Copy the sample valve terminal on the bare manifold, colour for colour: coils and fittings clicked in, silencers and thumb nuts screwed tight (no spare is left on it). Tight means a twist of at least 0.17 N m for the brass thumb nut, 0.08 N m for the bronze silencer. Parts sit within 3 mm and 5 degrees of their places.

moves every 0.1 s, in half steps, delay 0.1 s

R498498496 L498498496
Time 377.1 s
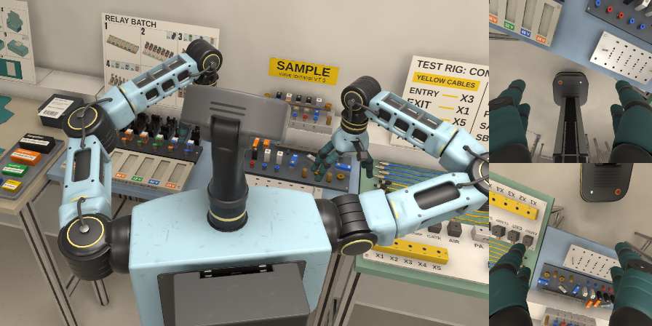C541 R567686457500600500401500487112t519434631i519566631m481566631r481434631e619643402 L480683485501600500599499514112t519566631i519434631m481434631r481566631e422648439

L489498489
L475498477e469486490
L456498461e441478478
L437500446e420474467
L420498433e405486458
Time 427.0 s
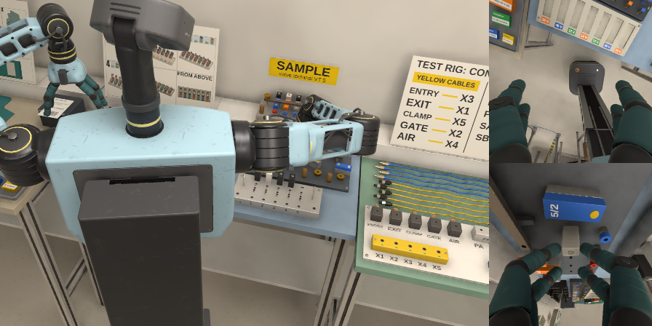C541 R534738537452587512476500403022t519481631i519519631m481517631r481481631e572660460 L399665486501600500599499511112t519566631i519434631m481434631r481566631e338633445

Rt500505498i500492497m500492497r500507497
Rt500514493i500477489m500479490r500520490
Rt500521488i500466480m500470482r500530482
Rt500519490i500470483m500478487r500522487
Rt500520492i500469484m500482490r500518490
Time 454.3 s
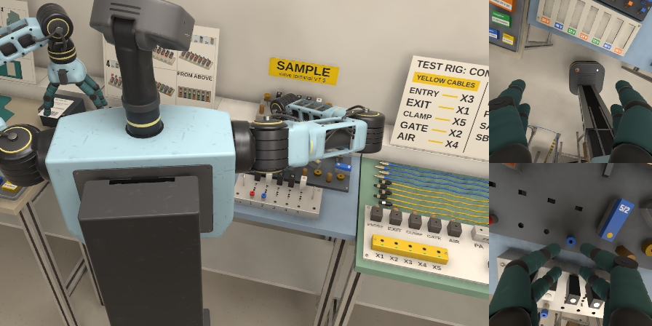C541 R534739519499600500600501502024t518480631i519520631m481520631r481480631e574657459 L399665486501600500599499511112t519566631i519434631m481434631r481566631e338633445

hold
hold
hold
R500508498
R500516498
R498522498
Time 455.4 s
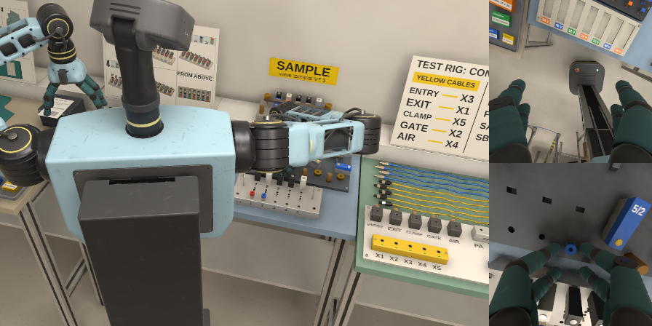C541 R534745519499600500600501502024t518480631i519520631m481520631r481480631e573659460 L399665486501600500599499511112t519566631i519434631m481434631r481566631e338633445

hold
Rt500505500i500495500m500495500r500505500
hold
R500500498t500505500i500495500m500495500r500505500
Rt500505500i500495500m500495500r500505500
Rt500505500i500495500m500495500r500505500
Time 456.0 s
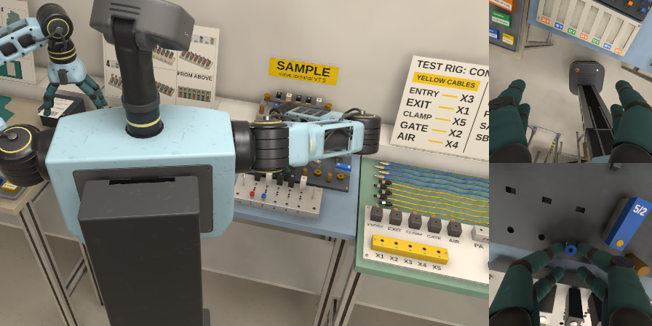C541 R534745519499600500600501502015t518485631i519516631m481516631r481484631e573660460 L399665486501600500599499511112t519566631i519434631m481434631r481566631e338633445

Rt500502499i500497499m500498499r500502499
Rt500504498i500492497m500494498r500506498
Rt500505497i500491496m500494497r500506497
Rt500506498i500491497m500494498r500506498
Ri500491497
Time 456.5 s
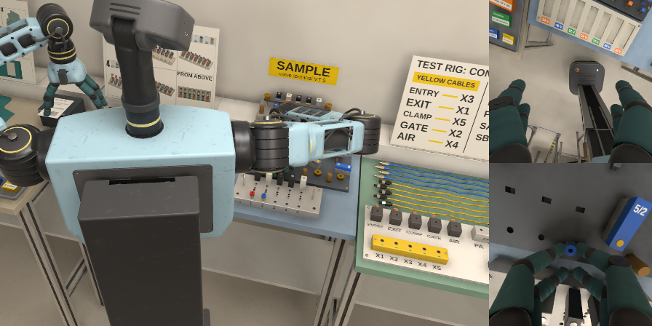C541 R534745519499600500600501502010t518487631i519513631m481509630r481491630e573660460 L399665486501600500599499511112t519566631i519434631m481434631r481566631e338633445

hold
hold
R500490498
R500480498
R500462498
R502444496
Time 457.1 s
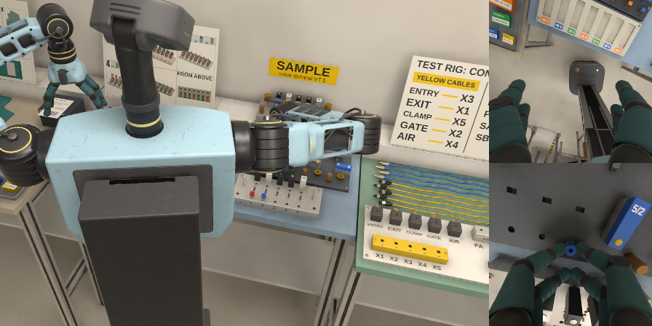C541 R534744519499600500600501502010t518488631i519513631m481507629r481493629e573659459 L399665486501600500599499511112t519566631i519434631m481434631r481566631e338633445

R499420490500498500500
R499404478500496500500
R497406452498492498500
R496420426498486500500
R496446398498480500500
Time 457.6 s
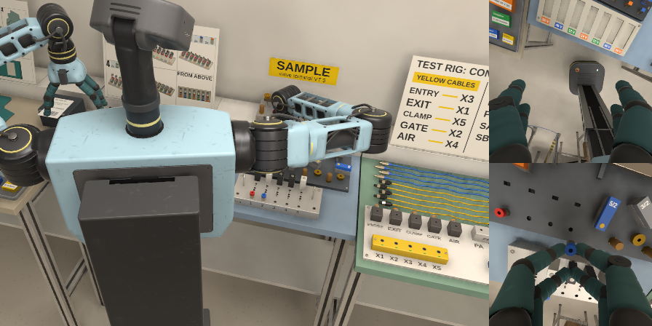C541 R534727516500600501600500504010t518488631i519513631m481507629r481493629e577653454 L399665486501600500599499511112t519566631i519434631m481434631r481566631e338633445

R495472380498476500500
R494492368498474500500
R494508368498476500500
R493532388498478500500
R495558414496484500500
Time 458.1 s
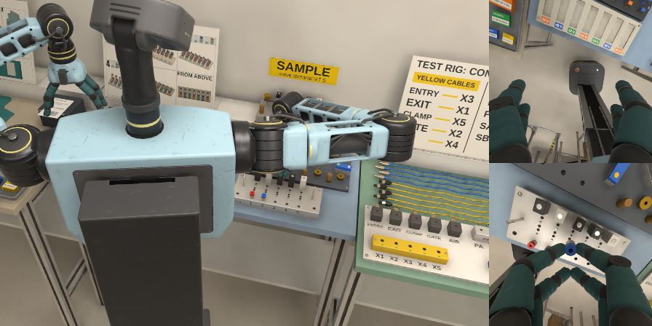C541 R533721492500600501598500521010t518488631i519513631m481507629r481493629e583645437 L399665486501600500599499511112t519566631i519434631m481434631r481566631e338633445

R495570448
R499568476498496500500
R499554490
R498536494
R498518496
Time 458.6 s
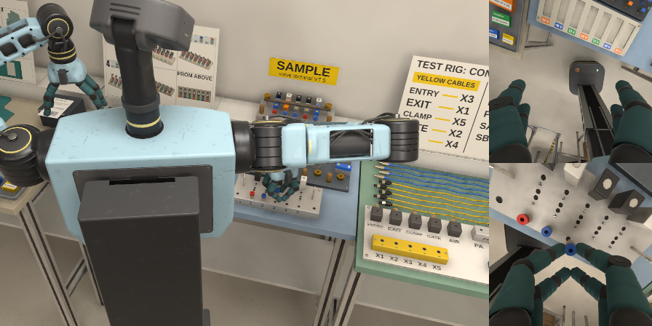C541 R533734481500600500596500528010t518488631i519513631m481507629r481493629e583645435 L399666486501600500599499511112t519566631i519434631m481434631r481566631e338633445

R498506496
hold
hold
R498502498
R496506496
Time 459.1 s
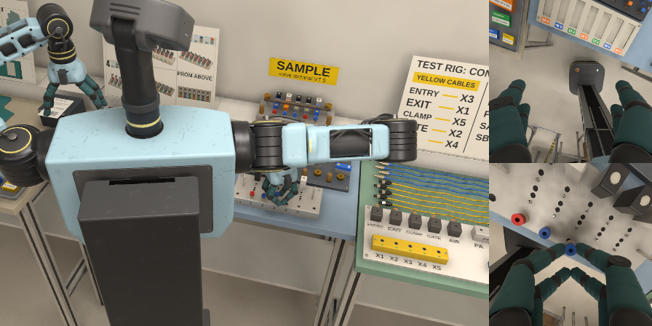C541 R533737481500600500596500528010t518488631i519513631m481507629r481493629e583646436 L399665486501600500599499511112t519566631i519434631m481434631r481566631e338633445

R496508496
R496508496
R498506498
R498506498
R500504498
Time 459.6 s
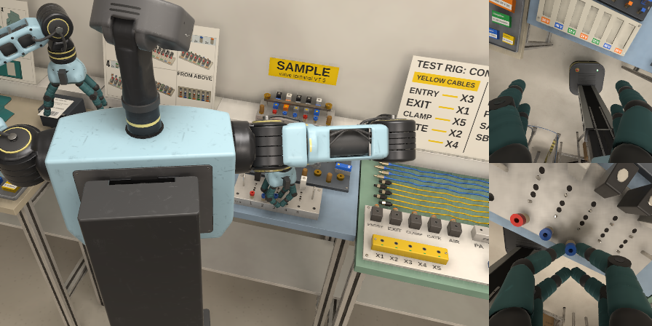C541 R532738480500600500596500528010t518488631i519513631m481507629r481493629e583646437 L399665486501600500599499511112t519566631i519434631m481434631r481566631e338633445

hold
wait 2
R500504498t500508497i500486494m500493497r500507497
R498510498t500512495i500480490m500488494r500512494
R498516498m500488494r500512494
R498516498t500512495i500480490m500488494r500512494
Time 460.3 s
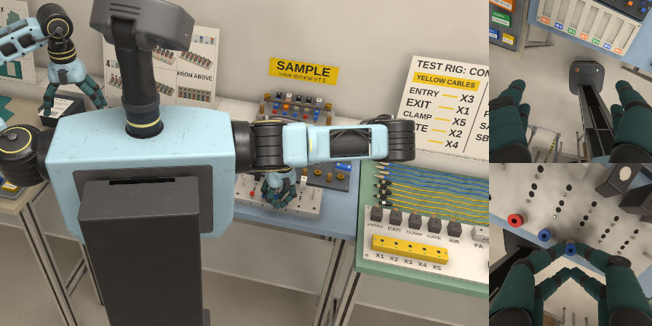C541 R532740480500600500596500528009t518488631i519512631m481506628r481494628e583647437 L399665486501600500599499511112t519566631i519434631m481434631r481566631e338633445

R498512498
hold
hold
R500506500
R500502498
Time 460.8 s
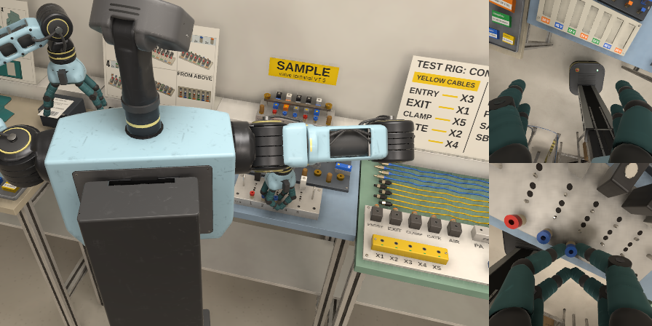C541 R532741480500600501596500528008t518489630i519513630m481506628r481494628e583648438 L399665486501600500599499511112t519566631i519434631m481434631r481566631e338633445

R500500498
R500496498
R500494498
R500494498
hold
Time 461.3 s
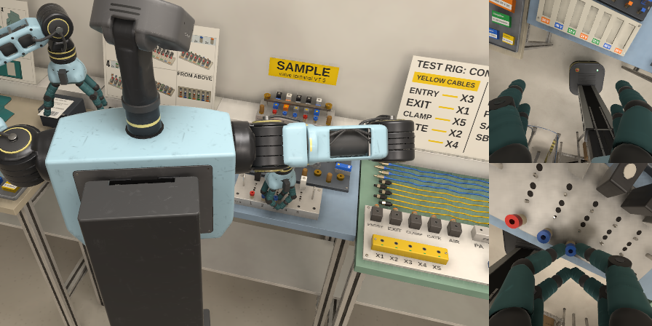C541 R532741480500600500596500528008t518488630i519512630m481506628r481494628e583647438 L399666486501600500599499511112t519566631i519434631m481434631r481566631e338633445

hold
R500498498t500506498i500490496m500494497r500506497
R500500498t500501500i500501500m500499500r500499500
Rt500498500i500502500m500502500r500498500
R500498498t500496500i500504500m500504500r500496500
R498490500t500494500i500505500m500508501r500493501
R498480500t500495500i500505500m500509502r500492502
R498462500i500502500m500508502r500492502
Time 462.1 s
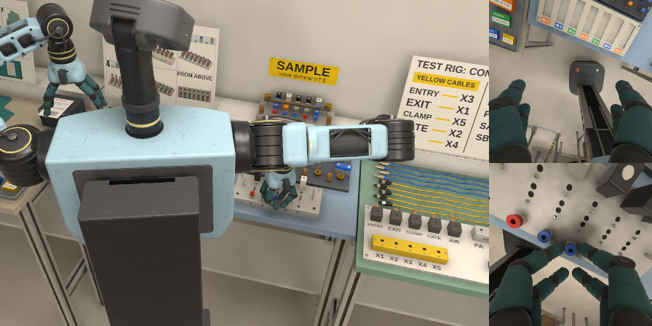C541 R532740480500600500596500528019t518483631i519517631m481511629r481489629e583647437 L399665486501600500599499511112t519566631i519434631m481434631r481566631e338633445

R496446502i500501500m500506501
R483444525m500504501r500496501
R467452552
R449470583
R438486602m500501500r500499500e466550602
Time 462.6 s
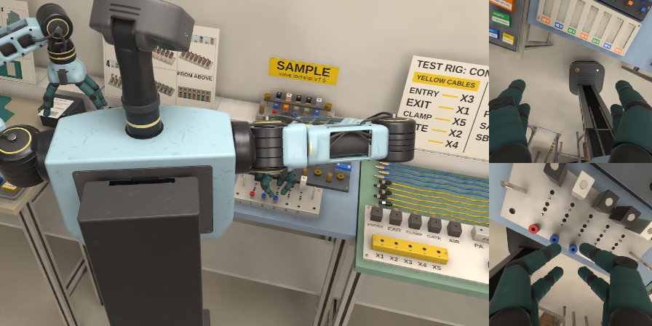C541 R529730486500600500596500528022t518481631i519519631m481518631r481482631e583646438 L399665486501600500599499511112t519566631i519434631m481434631r481566631e338633445

R431494612r500499500e453546615
R429496614t500499500i500501500m500501500r500499500e443542612
R429498612r500499500
R430504608
R436518600
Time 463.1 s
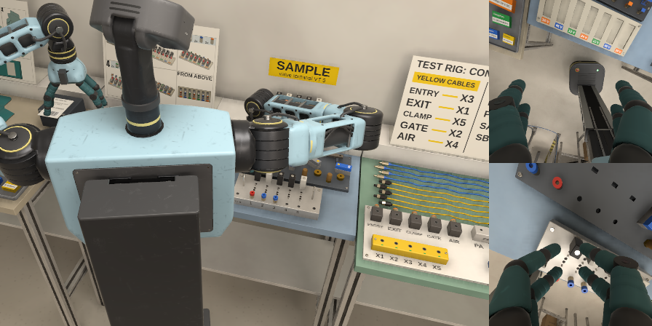C541 R514729511500600499596500528024t518480631i519520631m481519631r481481631e573656461 L399665486501600500599499511112t519566631i519434631m481434631r481566631e338632445

R445534587
R462550564
R478558539
R493550518
R500538504
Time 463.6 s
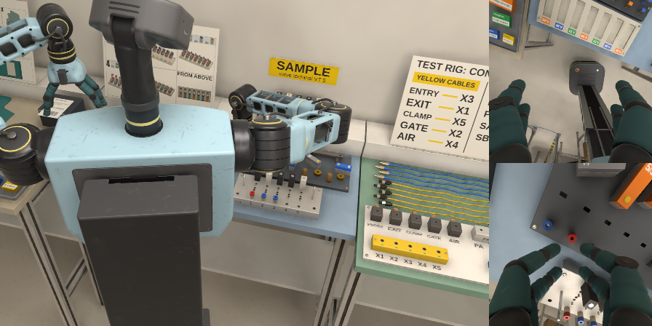C541 R504737526500600499596500528024t518480631i519520631m481519631r481480631e559664475 L398666486501600500599499511112t519566631i519434631m481434631r481566631e338632445

hold
R502510498
hold
hold
hold
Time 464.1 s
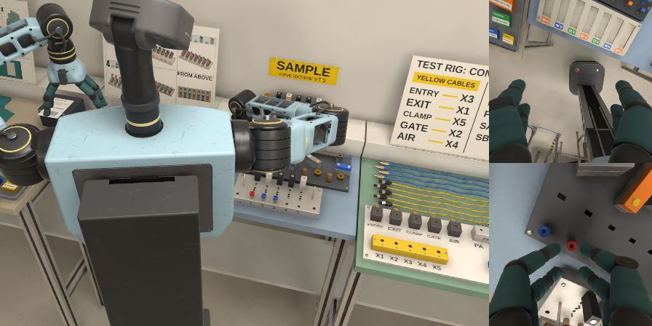C541 R505741527500600500596500528024t518480631i519520631m481519631r481480631e557666475 L398665486501600500599499511112t519566631i519434631m481434631r481566631e338632445

R502504498
R502510496500500502500
R502516496
R500516498
R500514498
R500508498
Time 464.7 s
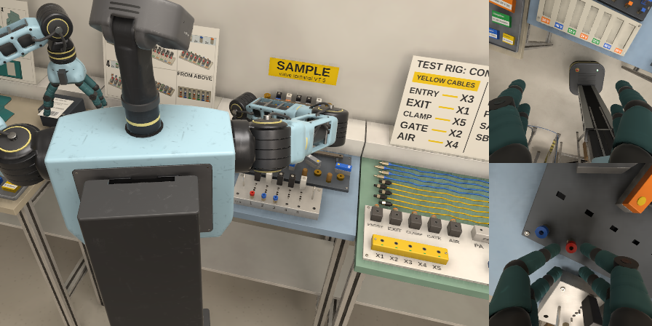C541 R505744527499600500596501528024t518480631i519520631m481519631r481480631e557666475 L398665486501600500599499511112t519566631i519434631m481434631r481566631e338632445

R500504498
hold
Rt500505500i500496500m500495500r500505500
Rt500510500
R500500498t500505500i500496500m500495500r500505500
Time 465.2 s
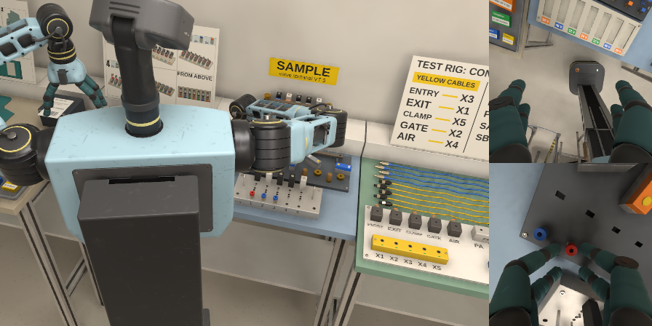C541 R505745527499600500596501528023t518481631i519519631m481519631r481481631e557667475 L398665486501600500599499511112t519566631i519434631m481434631r481566631e338632445

Rt500505500i500496500m500495500r500505500
Ri500496500m500495500r500505500
Ri500495500
Rt500502499i500496499m500497499r500503499
Rt500505498i500492497m500494497r500506497
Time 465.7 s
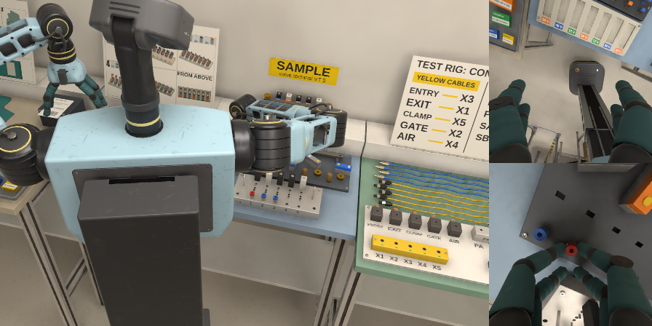C541 R505745527499600500596501528011t518488631i519515631m481511631r481488631e557667475 L398665486501600500599499511112t519566631i519434631m481434631r481566631e338632445

hold
Rt500507498i500491497m500494498r500506498
hold
hold
hold
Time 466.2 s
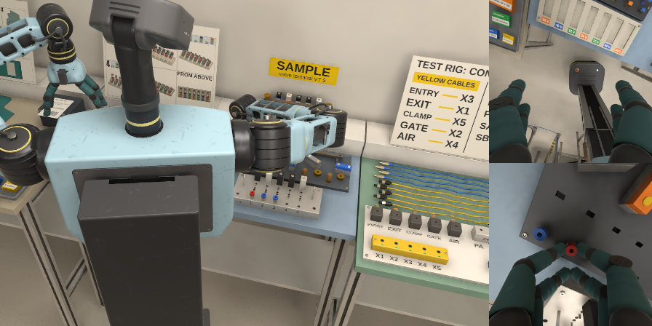C541 R505745527499600500596501528009t518489631i519514631m481506629r481493629e557667475 L398665486501600500599499511112t519566631i519434631m481434631r481566631e338632445

hold
R502490496
R502480496
R502460494
R504442492
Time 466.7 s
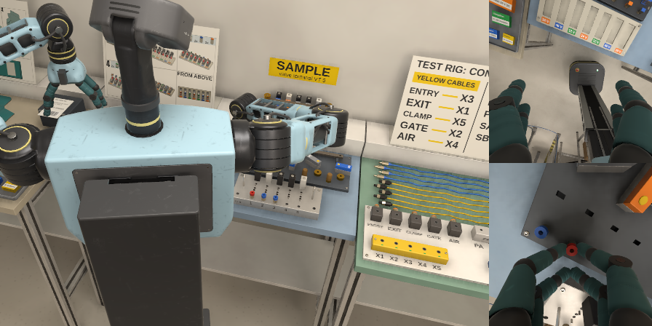C541 R505743526499600500596501528009t518489631i519514631m481506629r481493629e557666475 L398666486501600500599499511112t519566631i519434631m481434631r481566631e338632445

R513422481t500505498m500498499r500502499
R526412466t500504498i500492497
R545424443
R559444420i500491497
R570472400t500505498r500503498
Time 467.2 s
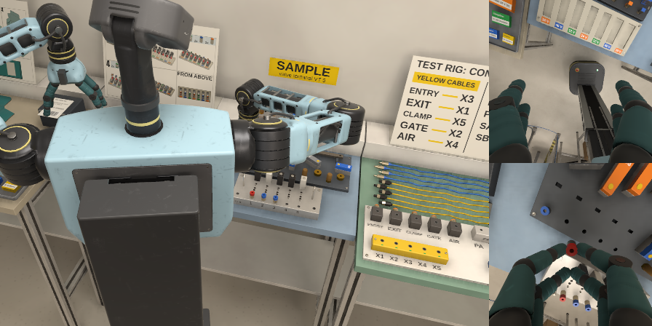C541 R510727520499600501596501528010t518489631i519514631m481507629r481493629e565660470 L398666486501600500599499511112t519566631i519434631m481434631r481566631e338632445

R575488389i500491496m500497498
R579500387
R581502387m500497499r500503499
R581502387i500491497
R579502389
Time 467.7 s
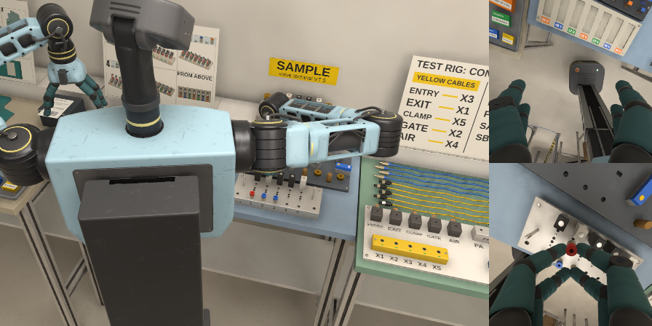C541 R526725497499600501596501528009t518489631i519514631m481506629r481493629e580651448 L399665486501600500599499511112t519566631i519434631m481434631r481566631e338632445

R572512397
R563526414e509456413
R541544443
R520554473
R506548492
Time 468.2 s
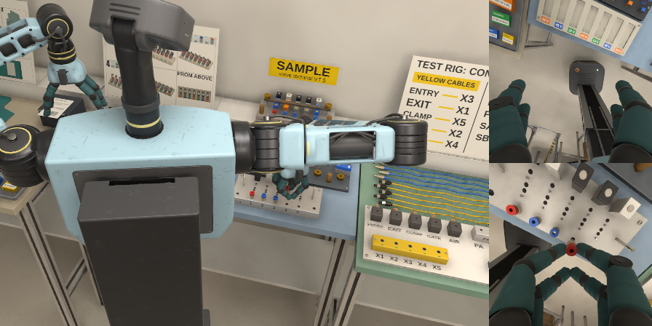C541 R540730479499600501596501528009t518489631i519514631m481506629r481493629e584640427 L399665486501600500599499511112t519566631i519434631m481434631r481566631e338633445

R502536498
hold
R500506496
hold
hold
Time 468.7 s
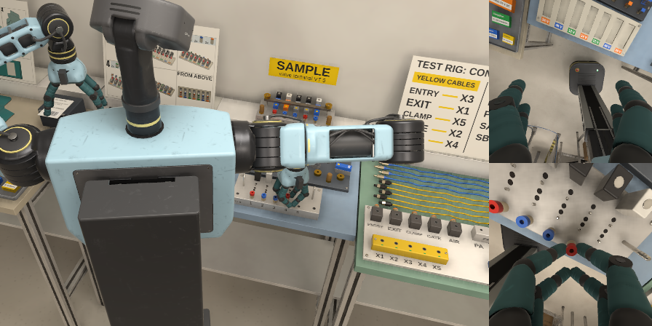C541 R540736479499600500596501528009t518489631i519514631m481506629r481493629e584641430 L399665486501600500599499511112t519566631i519434631m481434631r481566631e338633445

hold
R502504498
R502506496
R502508496
R500508496
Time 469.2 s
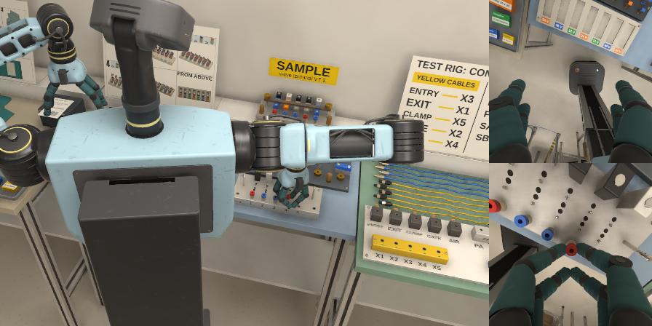C541 R540737479499600500596501528009t518489631i519514631m481506629r481493629e584642430 L399665486501600500599499511112t519566631i519434631m481434631r481566631e338633445

R500508496
R500508496
hold
R500502498
hold
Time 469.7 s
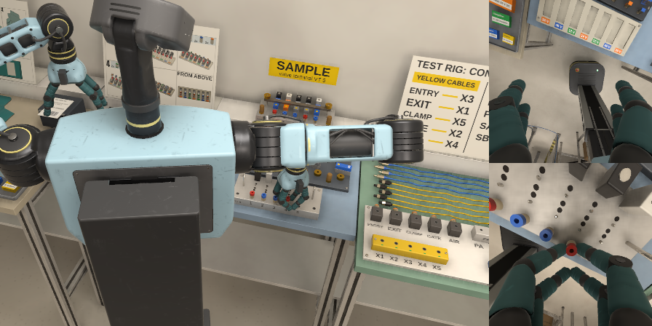C541 R541739478499600500596501528009t518489631i519514631m481506629r481493629e584642430 L399665486501600500599499511112t519566631i519434631m481434631r481566631e338633445

hold
R500504498t500508497i500486495m500493497r500507497
R500510496t500509497i500485494m500491496r500509496
R500514496
R498514496m500492496
R498512498i500487495m500493497r500507497
Rt500508497m500494497r500506497
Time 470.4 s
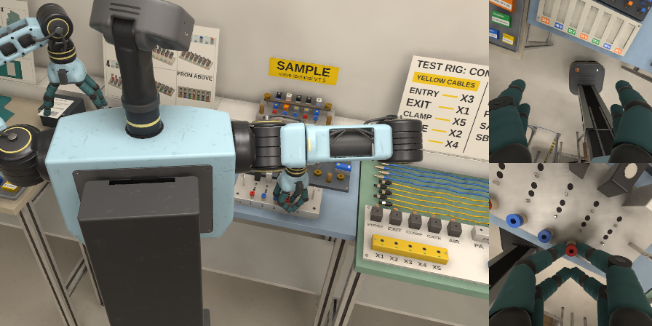C541 R540741478499600500596501528008t518489631i519514631m481506629r481494629e584643431 L399665486501600500599499511112t519566631i519434631m481434631r481566631e338633445

R500508496t500507497i500488495m500495497
Rt501506498r500505498
R500504496
R502500496t500507497i500485494m500492496r500508496
R500496496t500509497i500484494m500491496r500509496
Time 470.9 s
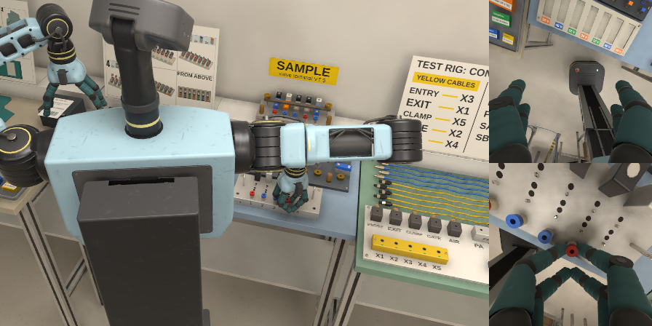C541 R540741478499600501596501528009t519490631i519514631m481506629r481494629e584643431 L398666486501600500599499511112t519566631i519434631m481434631r481566631e338633445

R500494498
Ri500483493
Ri500484493
Rt500508497i500486495m500493497r500507497
Rt500507497i500487495m500494497r500506497
Ri500488496m500495498r500505498
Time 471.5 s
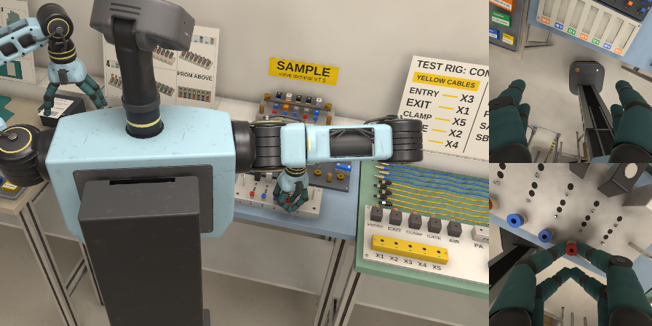C541 R540740478499600500596501528010t519489631i519515631m481507629r481493629e584643431 L399665486501600500599499511112t519566631i519434631m481434631r481566631e338633445

Rt500505498i500491497m500497499r500503499
R500500496t500502499i500497499m500499499r500501499
Rt500499500i500501500m500501500r500499500
Rt500497500i500503500m500503500r500497500
Rt500495500i500505500m500505500r500495500
R502492498t500492500i500507500m500509501r500491501
R502480498t500495500i500504500m500509502r500491502
R500458498i500500499
R494440502500502500500i500498500m500504501r500496501
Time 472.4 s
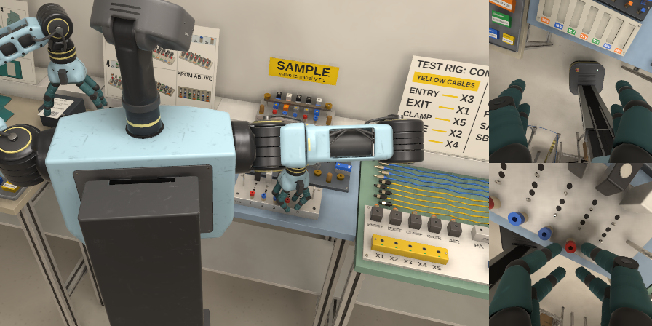C541 R541739478499600500596501528024t519481631i519521631m481516630r481484630e584642430 L399665486501600500599499511112t519566631i519434631m481434631r481566631e338633445

R473434522500514500500
R447440545500528500500m500502500r500498500
R422460573500544500500
R407482592500554500500
R400496600500560500500
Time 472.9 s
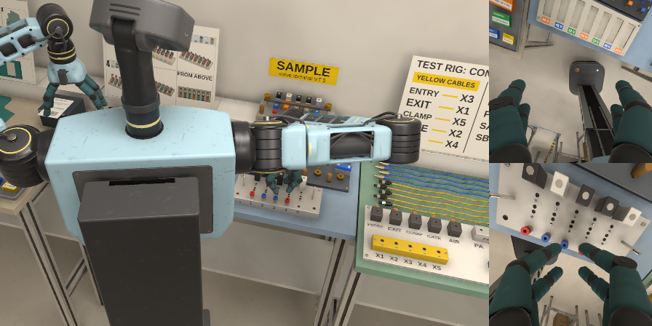C541 R532727486499600500599501510022t519481631i519519631m481519631r481481631e584643434 L399665486501600500599499511112t519566631i519434631m481434631r481566631e338633445

R396498602500562500500t500499500i500501500e444564636
R394496603502564500500e432552630
R392494605502564500500
R392498607502564500500
R394504607502562500500
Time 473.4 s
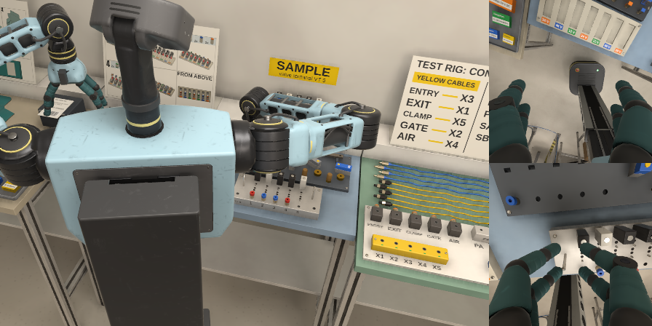C541 R509727510499600499593500464024t519480631i519520631m481519631r481481631e572657462 L399665486501600500599499511112t519566631i519434631m481434631r481566631e338632445

R404524598502556500500
R419546585502548500500m500501500r500499500
R443564560504534500500
R466568536504522500500
R485558517
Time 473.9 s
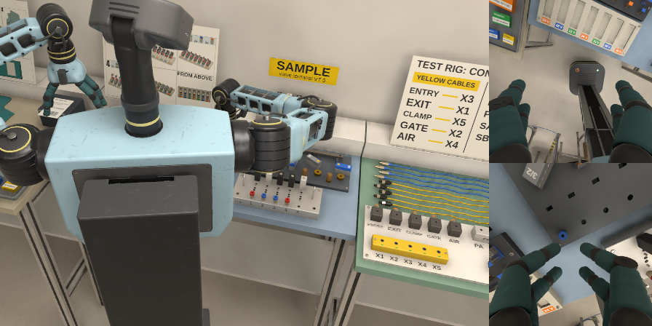C541 R491735529500600499574499433024t519480631i519520631m481520631r481480631e551665480 L398666486501600500599499511112t519566631i519434631m481434631r481566631e338632445

R496542504
hold
R502510498
hold
hold
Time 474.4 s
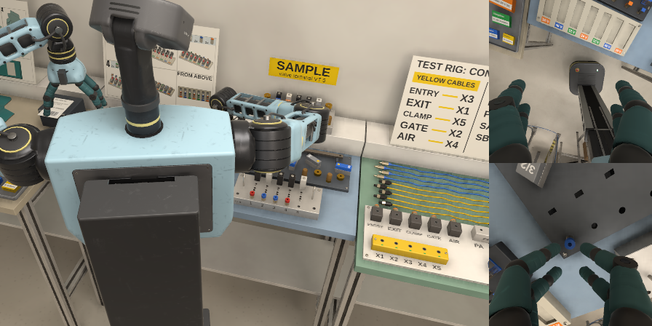C541 R490742530500600500572500431024t519480631i519520631m481520631r481480631e547669481 L398665486501600500599499511112t519566631i519434631m481434631r481566631e338632445

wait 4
R502498500
hold
hold
hold
R502504498
R502510498
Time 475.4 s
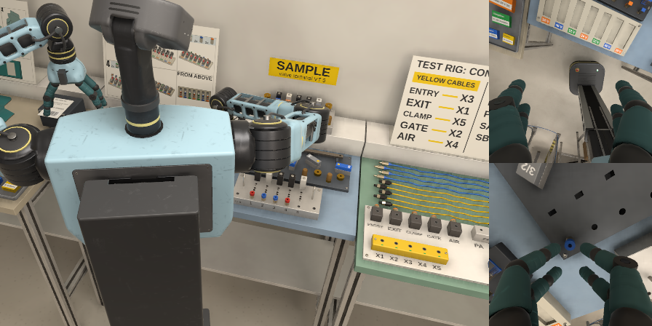C541 R490742531500600500572500431024t519480631i519520631m481520631r481480631e547669481 L398666486501600500599499511112t519566631i519434631m481434631r481566631e338632445

R502514498
R500514498
R500512498
hold
hold
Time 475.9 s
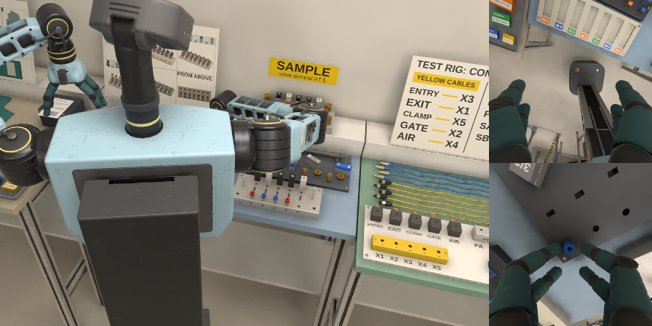C541 R490744531500600500572500431024t519480631i519520631m481520631r481480631e546670481 L398665486501600500599499511112t519566631i519434631m481434631r481566631e338632445

hold
R500500498t500506500i500494500m500495500r500505500
hold
Rt500506500i500494500m500495500r500505500
Rt500505500i500494500m500495500r500505500
Rm500495500r500505500
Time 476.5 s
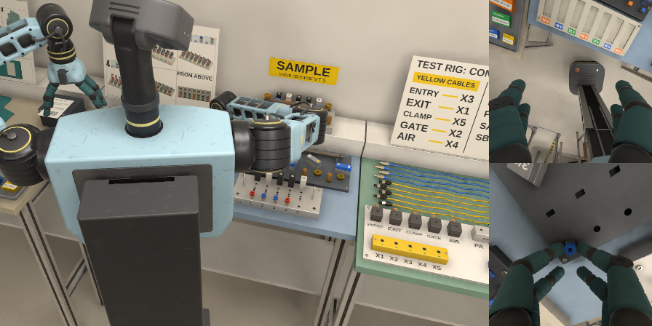C541 R490745531500600500572500431013t519486631i519515631m481516631r481484631e546670481 L398665486501600500599499511112t519566631i519434631m481434631r481566631e338632445

Rt500502499i500496498m500498499r500502499
Rt500505497i500491496m500494497r500506497
Rt500506497
Rt500507498i500490497m500494498r500506498
hold
